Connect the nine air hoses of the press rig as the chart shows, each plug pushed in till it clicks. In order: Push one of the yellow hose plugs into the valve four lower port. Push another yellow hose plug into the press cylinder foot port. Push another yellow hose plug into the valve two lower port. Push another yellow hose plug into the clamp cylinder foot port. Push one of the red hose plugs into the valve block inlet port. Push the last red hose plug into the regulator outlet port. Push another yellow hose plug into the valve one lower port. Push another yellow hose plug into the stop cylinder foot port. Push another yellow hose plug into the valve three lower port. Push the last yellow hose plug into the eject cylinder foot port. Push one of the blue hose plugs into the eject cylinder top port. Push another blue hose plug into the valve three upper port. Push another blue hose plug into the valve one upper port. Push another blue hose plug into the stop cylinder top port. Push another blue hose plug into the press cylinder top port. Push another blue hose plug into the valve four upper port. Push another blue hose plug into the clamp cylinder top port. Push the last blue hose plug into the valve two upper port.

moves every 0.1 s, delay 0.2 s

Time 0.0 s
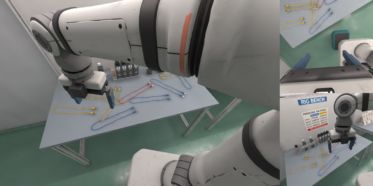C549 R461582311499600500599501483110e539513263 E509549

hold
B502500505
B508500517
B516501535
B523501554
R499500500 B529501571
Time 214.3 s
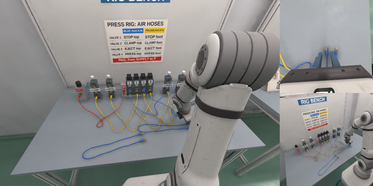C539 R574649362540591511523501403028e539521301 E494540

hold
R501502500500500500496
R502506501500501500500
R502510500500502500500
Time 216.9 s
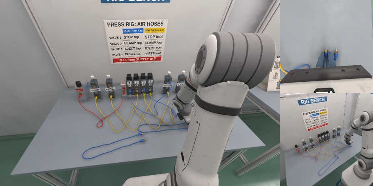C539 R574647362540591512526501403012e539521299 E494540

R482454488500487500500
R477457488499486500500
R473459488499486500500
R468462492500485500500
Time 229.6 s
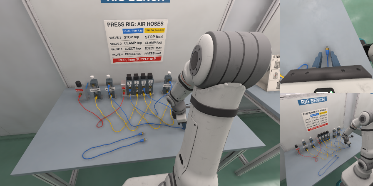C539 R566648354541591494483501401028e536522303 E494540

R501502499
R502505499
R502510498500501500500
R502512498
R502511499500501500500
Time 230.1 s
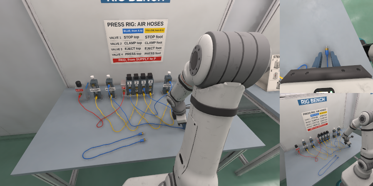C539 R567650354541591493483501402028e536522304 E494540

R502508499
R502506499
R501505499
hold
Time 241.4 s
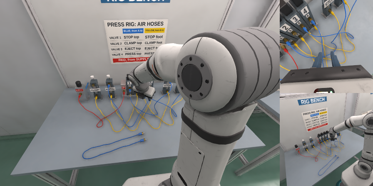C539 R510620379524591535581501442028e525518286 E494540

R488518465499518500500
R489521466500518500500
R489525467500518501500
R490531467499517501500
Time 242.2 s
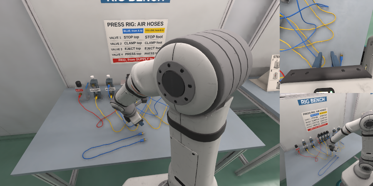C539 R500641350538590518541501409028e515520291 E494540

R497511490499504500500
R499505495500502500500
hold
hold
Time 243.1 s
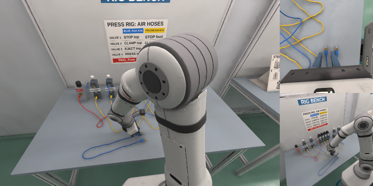C539 R498648344539591515532501405028e511521294 E494540

R503512502
R502512501
R502509501
R501506501
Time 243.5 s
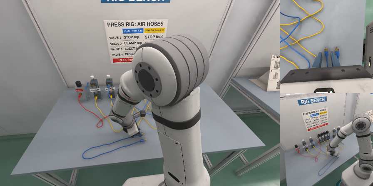C539 R499653344540591514531501405028e509523297 E494540

R501504501500501500500
R500502500
hold
hold
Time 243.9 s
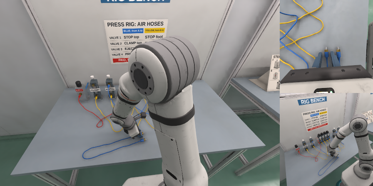C539 R500655345540591514530501405028e508524299 E494540

R500500500500500500472
hold
hold
hold
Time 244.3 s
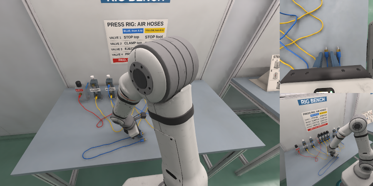C539 R500655345540591514530501405016e508524299 E494540

hold
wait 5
R500491500500498500500
R498481500500496500500
R494469502500494500500
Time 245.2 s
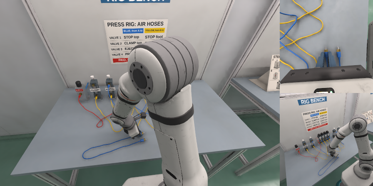C539 R500655345540591514531501405013e509523298 E494540

R488461505500491500500
R480460508500487500500
R474462511500485500500
R468467514500484500500
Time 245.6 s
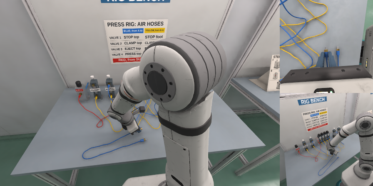C539 R496641346538591519541501409013e516519288 E494540

R465472516500483500500
R463475518500483500500
R461477520500482500500
R462479521500482500500
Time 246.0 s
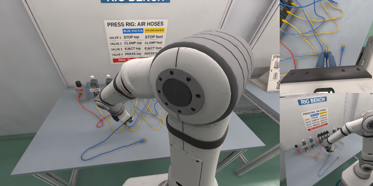C539 R482627352532591527563501422013e516519285 E494540

R462481522500482500500
R462484523500482500500
R461486523501482500500
R461487525501483501500
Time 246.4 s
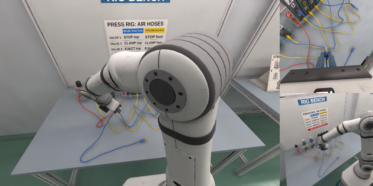C539 R466618362524591534581501442013e510520289 E494540

R462488526500483501500
R461491529500483500500
R460494530501483500500
R461500530501483501500
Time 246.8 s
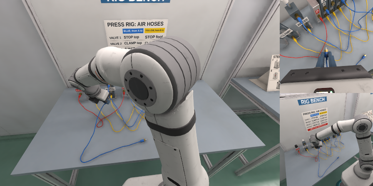C539 R449613373514591539593501464013e503524295 E494540

R464504530500484501500
R465504531500484500500
R466503531501485500500
R470507533501486501500
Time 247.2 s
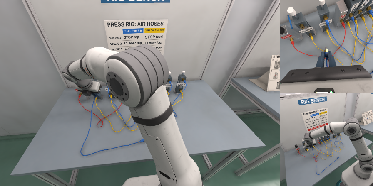C539 R432613386504591542599501488013e493531305 E494540

R475512534501487501500
R483514532500492501500
R491511527500497500500
R497507521501499500500
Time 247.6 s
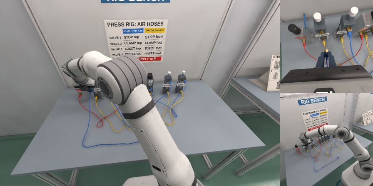C539 R420617401496591542600501509013e486540315 E494540

R499505513
R500502506
hold
hold
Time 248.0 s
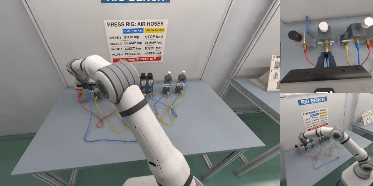C539 R418620409495590542599501510013e483544319 E494540

hold
hold
R500500502
R499500504
R499500505
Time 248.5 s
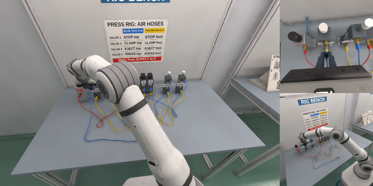C539 R418620409495590543599501510013e483544320 E494540

R500499504
R500498504
R500499505
R500500506
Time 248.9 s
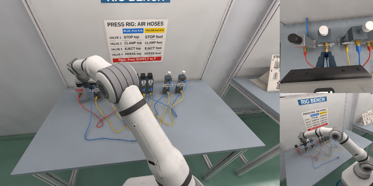C539 R418620411495590542599501510013e483546321 E494540

R500500506
R500500505
hold
hold
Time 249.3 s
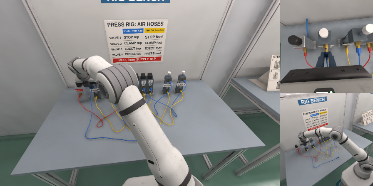C539 R418620413495591542599501510013e482547322 E494540

R500500505
R500500507
R499500508
R499500509
R499500507
R499500508
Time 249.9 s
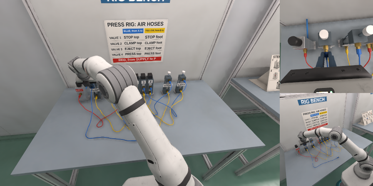C539 R418620414495591541600501510013e482548323 E494540

hold
hold
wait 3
R500499505
R500499502
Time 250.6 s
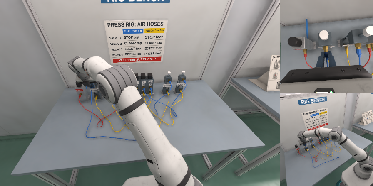C539 R418620414495591541600501510013e482548324 E494540

R501499500
R501499499
R501498498
R501498496
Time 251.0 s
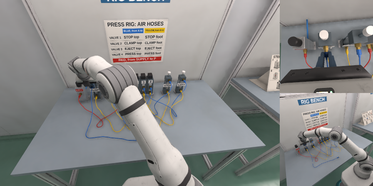C539 R418620413495590542599501510013e483547322 E494540

hold
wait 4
R500498497
R500498498499500500516
hold
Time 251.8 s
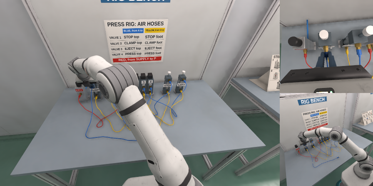C539 R418620413494590543599501510013e483547322 E494540

hold
hold
hold
hold
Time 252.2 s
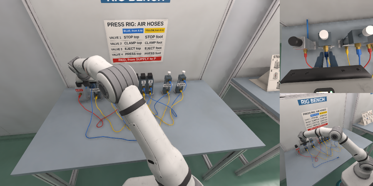C539 R418619413494591542599502510027e483547322 E494540

hold
hold
R500491496
R502482491
R509477479500504500500
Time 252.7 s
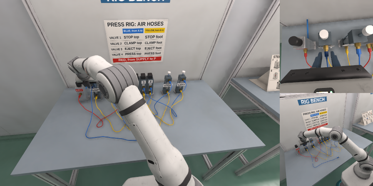C539 R418619413494591542599501510029e483546321 E494540

R518479470500508500500
R528485468500512500500
R535492471500516500500
R536498472499518499500
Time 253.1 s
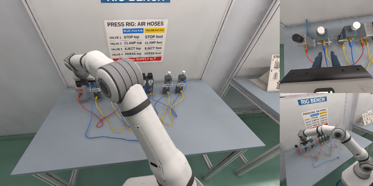C539 R423610403498590543600502502029e489536312 E494540

R534501470499518499500
R533503471500518500500
R532504472500519500500
R533505473499519500500
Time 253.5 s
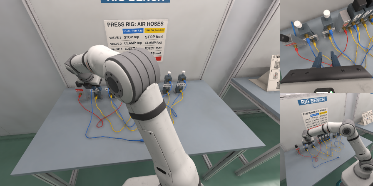C539 R438610390509591542597501477029e497529303 E494540

R533507474499518499500
R534508476499518499500
R532508477500518500500
R531509477500518500500
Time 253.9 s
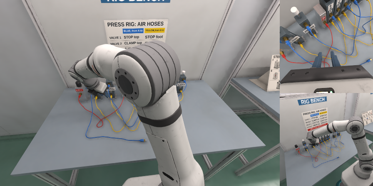C539 R452612379520591538587501451029e503524297 E494540

R531510476499518500500
R530512475499518500500
R530514473500519500500
R529515472500519499500
